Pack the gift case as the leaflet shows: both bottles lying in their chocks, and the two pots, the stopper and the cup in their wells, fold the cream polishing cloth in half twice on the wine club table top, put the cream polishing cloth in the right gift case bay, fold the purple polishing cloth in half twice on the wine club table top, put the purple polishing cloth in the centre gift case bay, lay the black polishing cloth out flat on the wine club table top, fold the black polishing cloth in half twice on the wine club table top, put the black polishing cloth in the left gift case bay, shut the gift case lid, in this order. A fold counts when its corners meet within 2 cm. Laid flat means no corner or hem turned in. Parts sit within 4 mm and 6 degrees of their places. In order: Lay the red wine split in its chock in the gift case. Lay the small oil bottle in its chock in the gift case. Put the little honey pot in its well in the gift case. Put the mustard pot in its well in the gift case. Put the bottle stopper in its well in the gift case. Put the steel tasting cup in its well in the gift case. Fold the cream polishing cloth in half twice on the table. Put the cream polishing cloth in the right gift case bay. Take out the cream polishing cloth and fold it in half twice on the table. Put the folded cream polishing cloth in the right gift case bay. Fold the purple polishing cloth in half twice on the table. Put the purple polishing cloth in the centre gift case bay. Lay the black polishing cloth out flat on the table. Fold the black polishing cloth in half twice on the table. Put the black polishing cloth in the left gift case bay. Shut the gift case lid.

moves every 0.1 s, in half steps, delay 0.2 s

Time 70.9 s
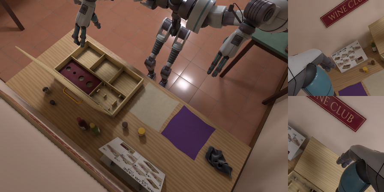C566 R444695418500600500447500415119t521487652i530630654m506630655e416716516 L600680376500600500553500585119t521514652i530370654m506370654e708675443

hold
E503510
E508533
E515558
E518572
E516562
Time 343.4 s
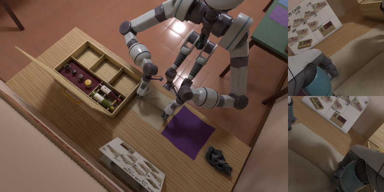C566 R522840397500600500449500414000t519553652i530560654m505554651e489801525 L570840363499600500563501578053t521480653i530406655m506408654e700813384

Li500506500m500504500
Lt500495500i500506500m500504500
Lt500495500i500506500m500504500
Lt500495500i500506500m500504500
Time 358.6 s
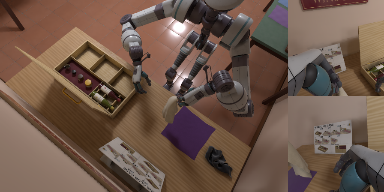C566 R526795394560571463447500415049t521523653i530593654m506593654e490799543 L569739353468591528566500575000t516448651i530443653m507438654e682774353

hold
hold
hold
hold
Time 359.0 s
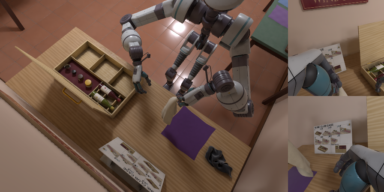C566 R526795394560571463447500415049t521523653i530593654m506593654e490799543 L569739353468591528566500575000t516448651i530443653m507438654e682774353

hold
hold
hold
hold
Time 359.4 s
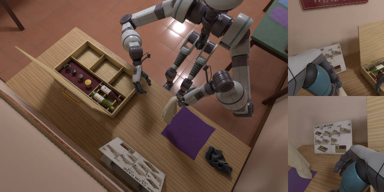C566 R526795394560571463447500415049t521523653i530593654m506593654e490799543 L569739353468591528566500575000t516448651i530443653m507438654e682774353

hold
hold
hold
hold
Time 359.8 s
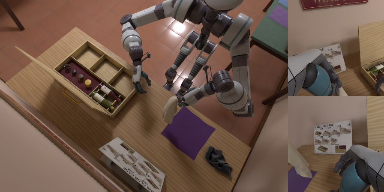C566 R526795394560571463447500415049t521523653i530593654m506593654e490799543 L569739353468591528566500575000t516448651i530443653m507438654e682774353

hold
hold
hold
hold
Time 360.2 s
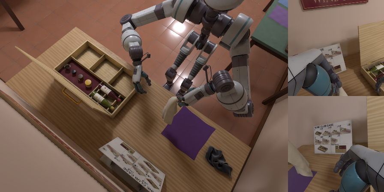C566 R526795394560571463447500415049t521523653i530593654m506593654e490799543 L569739353468591528566500575000t516448651i530443653m507438654e682774353

hold
hold
hold
hold
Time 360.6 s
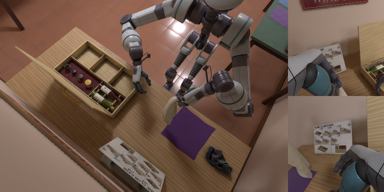C566 R526795394560571463447500415049t521523653i530593654m506593654e490799543 L569739353468591528566500575000t516448651i530443653m507438654e682774353

hold
hold
hold
hold
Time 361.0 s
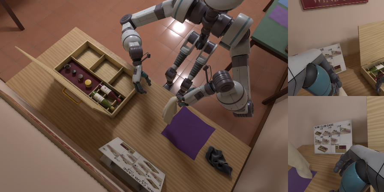C566 R526795394560571463447500415049t521523653i530593654m506593654e490799543 L569739353468591528566500575000t516448651i530443653m507438654e682774353

hold
hold
hold
hold
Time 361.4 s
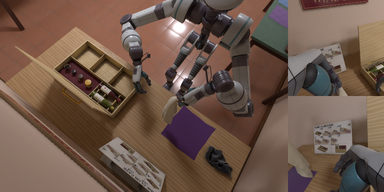C566 R526795394560571463447500415049t521523653i530593654m506593654e490799543 L569739353468591528566500575000t516448651i530443653m507438654e682774353

hold
hold
R500498500
R504496495498502497500 L502490499
R507492490495504494500 L502480499
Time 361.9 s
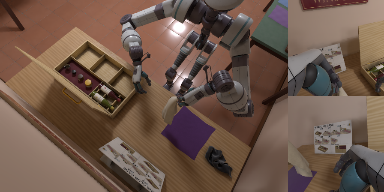C566 R526795394560571463447500415049t521523653i530593654m506593654e490799543 L569739353468591528566500575000t516448651i530443653m507438654e682774353

R512488486493506490500 L503468498
R514486482489508488500 L505462496
R515486479489508488500e517524493 L505458496e505458486
R516484478491508487500i500499500m500499500 L503460498e518448484
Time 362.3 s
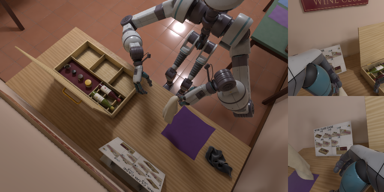C566 R528792392562566459445500417049t521523653i530593654m506593654e491801542 L569735352468591528566500575000t516448651i530443653m507438654e681772352

R516484478491508487500 L506458498e512452486
R516486478488508487500 L508460497e497466490
R513486478488510487500 L505460496e493472490
R513484478491510487500t500501500 L503460498e503462490
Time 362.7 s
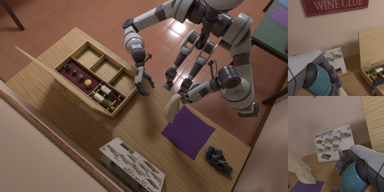C566 R532789387565557451440499420049t521523653i530592654m506592654e495806540 L570726352469591528566500575000t516448651i530443653m507438654e682763349

R516486478491508487500t500503500i500499500m500499500 L503458498e506458491
R518486477489508488500t500501500 L506458498e513452491
R516488478489508488500t500503500i500498500 L506460498e518450491
R517484475489508488500t500500501i500500501 L505460496e510456493
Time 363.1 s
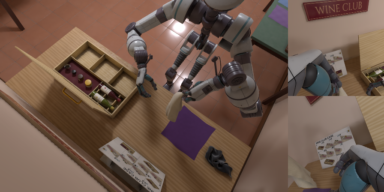C566 R535785382567547443435499424047t521525653i530591654m506592654e501813536 L571718351468591528566500575000t516448651i530443653m507438654e682756347

R517484475489508488500t500503500i500499500m500499500 L504458495
R515488477489510485500t500499500i500501500m500500501 L502460496
R516488478489510485500m500500501 L503460498
R515486479489508488500t500499500i500501500m499500500 L504460499e501464494
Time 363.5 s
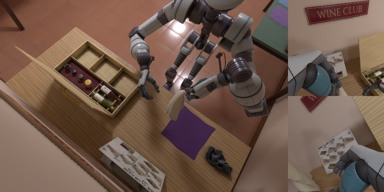C566 R538782377567537436431499427044t521526653i530590655m506591654e508820531 L572710351469591528566500575000t516448651i530443653m507438654e684747346

R514488485491506492500m500499499 L504468499e508466497
R509492488495504494500i500499500 L503478498
R504494495498502497500 L502490499
L499500498
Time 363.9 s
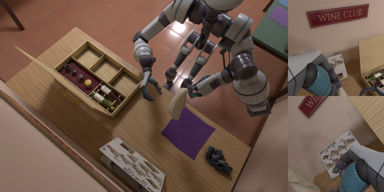C566 R541779373566527430427500431045t521525653i530591655m506591654e517827527 L573702350469591528566500575000t516448651i530443653m507438654e683740345

R500500500
hold
hold
R500500500
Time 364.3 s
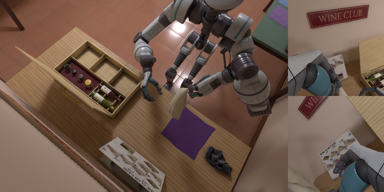C566 R541778373566526430427500432045t521525653i530590654m506590654e518828526 L572702350468591528566500575000t516448651i530443653m507438654e683739345

hold
hold
hold
hold
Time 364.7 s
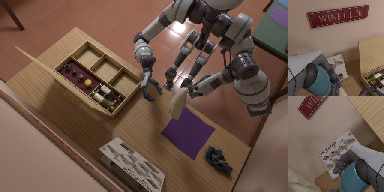C566 R541778373566526430427500432045t521525653i530590654m506590654e518828526 L573702350468591528566500575000t516448651i530443653m507438654e683739345

hold
hold
hold
hold
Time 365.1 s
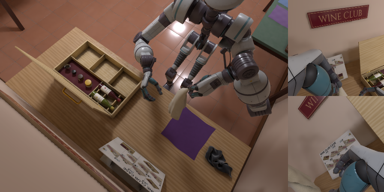C566 R541778373566526430427500432045t521525653i530590654m506590654e518828526 L573702350468591528566500575000t516448651i530443653m507438654e683739345

hold
R508502491t500499500i500501500m500501500
R517502483
R528502474m500501500
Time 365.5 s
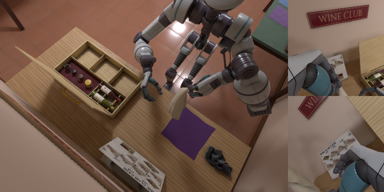C566 R541778372566526430427500432045t521525653i530590654m506590654e518828526 L573702350468591528566500575000t516448651i530443653m507438654e683739345

R532502469t500499500i500501500m500502500
R534502465t500499500i500501500m500501500
R531502465t500498500i500502500m500502500
R531502465i500501500m500501500
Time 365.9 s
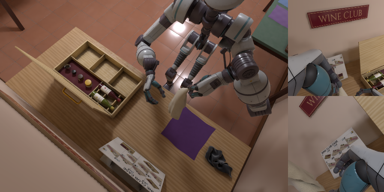C566 R547779367566526430427500431047t521524653i530592655m506592654e522830520 L573702350468591528566500575000t516448651i530443653m507438654e683739345

R530502463499502498500
R533506464e527510463
R533510464e525508467
R532512466e528508467
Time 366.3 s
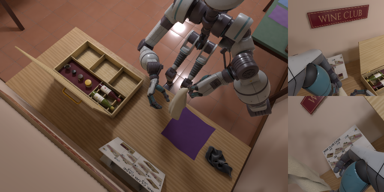C566 R553779359566525429427501432050t521523653i530593655m506593654e528833511 L573702350468591528566500575000t516448651i530443653m507438654e683739345

R532512469
R524510475
R514504482
hold
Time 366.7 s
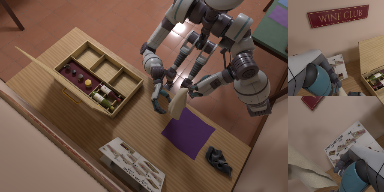C566 R560782353566525429427501432050t521523653i530593655m506593654e533835504 L573702350468591528566500575000t516448651i530443653m507438654e683739345

R502502499
hold
hold
R502502499t500502500i500498500m500499500
R502504499t500505500i500495500m500496500
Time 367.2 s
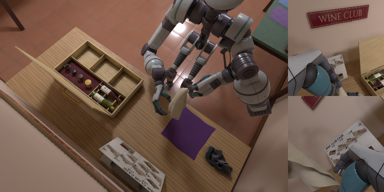C566 R561782351566525429427501432050t521523653i530593655m506593654e535835502 L573702350468591528566500575000t516448651i530443653m507438654e683739345

R502504499
R502504499t500504500i500495500m500496500
Rt500504500i500495500m500496500
Ri500495500m500496500
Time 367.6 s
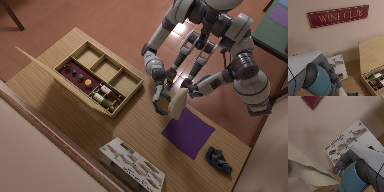C566 R561783351566525429427501432042t521527653i530588655m506590654e536835502 L573702350468591528566500575000t516448651i530443653m507438654e683739345

Rt500504500i500495500m500496500
Rt500504500i500495500m500496500
Rt500504500i500495500m500496500
Rt500504500i500495500m500496500
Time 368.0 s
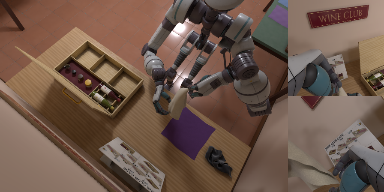C566 R561783351566525429427501432033t521531653i530582655m506585654e536835502 L573702350468591528566500575000t516448651i530443653m507438654e683739345

Rt500504500i500495500m500496500
Rt500504500i500495500m500496500
Rt500504500i500495500m500496500
Rt500504500i500495500m500496500
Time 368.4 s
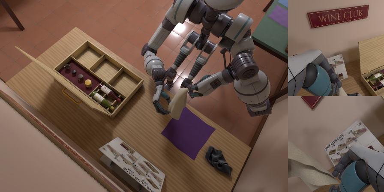C566 R561783351566525429427501432023t521535653i530576655m506580654e536835502 L573702350468591528566500575000t516448651i530443653m507438654e683739345

Rt500504500i500495500m500496500
Rt500504500i500495500m500496500
Rt500504500i500494500m500496500
Rt500505500i500494500m500495500
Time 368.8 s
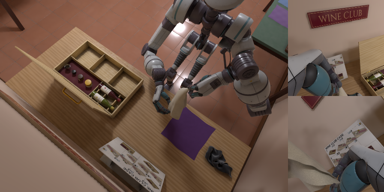C566 R561783351566525429427501432012t522540653i530570655m506575654e536835502 L573702350468591528566500575000t516448651i530443653m507438654e683739345

Rt500505500i500494500m500495500
Rt500505500i500494499m500495500
Rt500505500m500495500
Rt500506500m500495500
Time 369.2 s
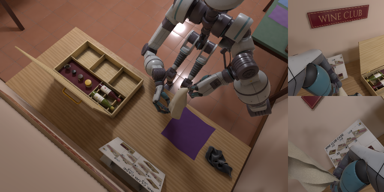C566 R561783351566525429427501432001t522545653i530564655m506570654e536835502 L573702350468591528566500575000t516448651i530443653m507438654e683739345

Rt500507499m500495500
Rt500502499i500497499m500495500
Rt501510497i500493498m500498499
Rt502524491i499483493m500494496
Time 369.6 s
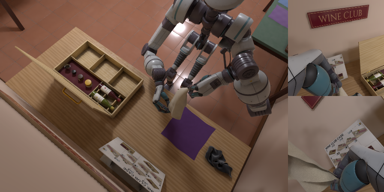C566 R561783351566525429427501432000t521547654i530565655m506565655e536835502 L573702350468591528566500575000t516448651i530443653m507438654e683739345

Rt504537484i498475489m501491494
Rt505540481i498473486m501489493
Ri498473487
Ri498474487
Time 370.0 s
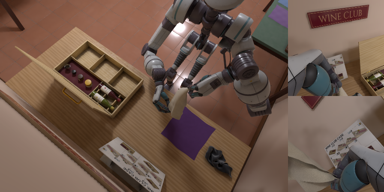C566 R561783351566525429427501432000t521548654i530563655m506563653e536835502 L573702350468591528566500575000t516448651i530443653m507438654e683739345

hold
Rm501491495
hold
hold
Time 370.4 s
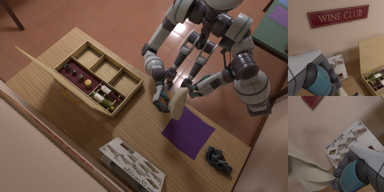C566 R561783351566525429427501432000t521549653i530563655m506562653e536835502 L573702350468591528566500575000t516448651i530443653m507438654e683739345

hold
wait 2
R492494506501498502500 L502504499
R483486515502498503500 L502510499
R474478522504498505500 L502518499
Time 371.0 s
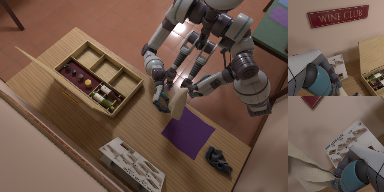C566 R561783351566525429427501432000t521549653i530563655m506562653e536835502 L573702350468591528566500575000t516448651i530443653m507438654e683739345

R470476527506498505500 L502522499
R468474528506496505500 L505524496
R467474529506496505500 L505524496
R468472528506496508500 L505526496
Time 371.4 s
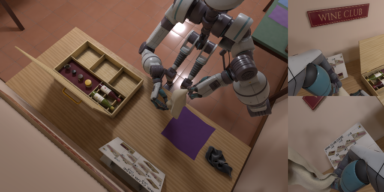C566 R557780355566529431428500431000t521549653i530563655m506562653e529832504 L573705350468591528566500575000t516448651i530443653m507438654e684742345

R470472527506496508500 L503524498
R468474528506496505500e446466515 L505524496
R467472529506496505500 L505524496
R467472529506496505500 L505522496
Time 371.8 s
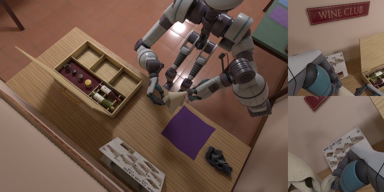C566 R550775361566535434429500429000t521550653i530563655m506562653e519827507 L574710349468591528566500575000t516448651i530443653m507438654e687745346

R468472528506496505500 L504524499
R471470524506496508500 L506522498
R475464521506496508500 L505524496
R482458516509496508500 L504524495
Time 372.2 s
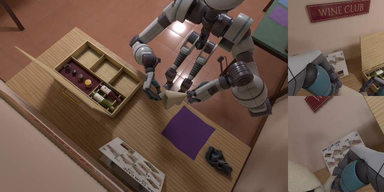C566 R544769367566540437431500428000t521550653i530564655m506562653e509820510 L575715348468591528566500575000t516448651i530443653m507438654e690748347

R487454512509496508500 L504524495
R488450511508496511500 L505524496
R488452511508494511500 L506526498
R488452511509494508500 L506524498
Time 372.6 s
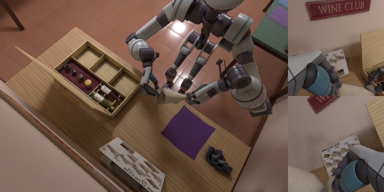C566 R539761371565547441433500426000t521550653i530564655m506562653e501812508 L576720348468591528566500575000t516448651i530443653m507438654e693751348

R487452509509496508500 L506522495
R487452509509496508500 L504522495
R487450509507496510500 L505522496
R487452509507496510500 L503524498
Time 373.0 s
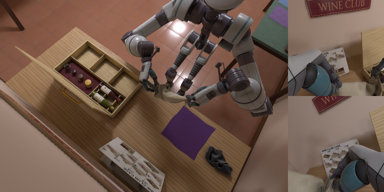C566 R537752373564555446435500424000t521550653i530564655m506562653e494802503 L577725347468591528566500575000t516448651i530443653m507438654e697754349

R487452509508496511500 L504524499
R485452511510496510500 L504524499
R487452512509496508500 L503524498
R488452511509496508500 L504524495
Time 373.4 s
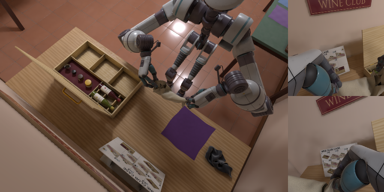C566 R534742375561562450437499422000t521550653i530564655m506561652e487792498 L578729346468591528566500575000t516448651i530443653m507438654e699756351

R487454509507496510500 L504524495
R489462505506498508500 L505518496
R494474505505498506500 L503512498
hold
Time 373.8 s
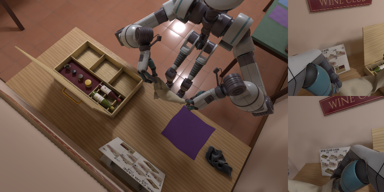C566 R531733378558568456439500420000t521550653i530564655m506561652e483781494 L578734346468591528566500575000t516448651i530443653m507438654e702759352

R498496501
hold
R500498500
hold
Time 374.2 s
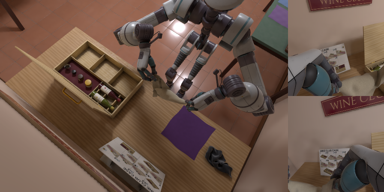C566 R531729378556571458440500420000t521550653i530564655m506561652e481778492 L579736345468591528566500575000t516448651i530443653m507438654e704760353

hold
hold
hold
hold
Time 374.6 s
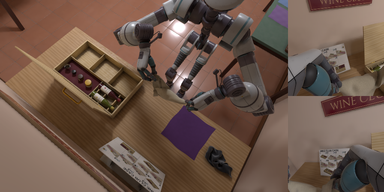C566 R531729378556571458440500420000t521550653i530564655m506561652e481777492 L579736345468591528566500575000t516448651i530443653m507438654e703760353

R502494499 L495510504502500503500
R503488498503500500500 L489522508505500506500
R505480496 L483532510507498510500
R506476495502500503500 L478536511508498511500
R506476495 L476542515511498512500
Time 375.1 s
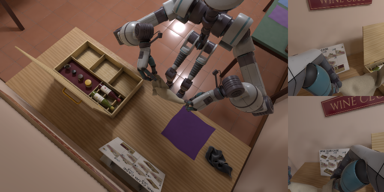C566 R531728378556571458440500420000t521550653i530564655m506561652e481776491 L578738346467590529566500575000t516448651i530443653m507438654e704762353

R508474494502500503500 L475542516511496512500
R508474494 L475542516509496513500
R509472496501500502500 L475542516509498513500
R509476496502500503500 L476544515509498513500
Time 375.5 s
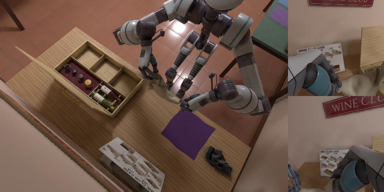C566 R532723377555573459440500420000t521550653i530564655m506561652e481772487 L573746349459584535565500576000t516448651i530443653m507438654e705769356

R508476494 L478544514511496512500e511534519
R507476492502500503500 L478542514511496512500
R505476494 L476542515509496513500
R506476495501500502500 L477544517509498513500
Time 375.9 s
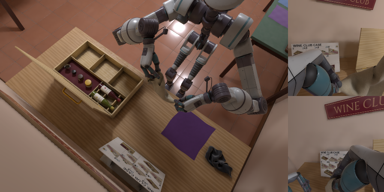C566 R534718376554574460440500420000t521550653i530564655m506561652e480767482 L567754353452578540563500577000t516448651i530443653m507438654e706777360

R508478494501500502500 L477544517509498513500
R508474494502500503500 L476542515509496513500
R505476494 L478540514510496510500
R503480498501500502500 L483532510509498508500
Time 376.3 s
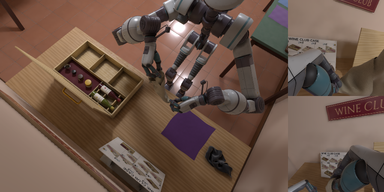C566 R535713375553575461440500420000t521550653i530564655m506561652e481762478 L562763356444571544562500578000t516447651i530443653m507438654e707785364

R502488499 L486522508505498506500
R500492500 L492512503
hold
L500500500
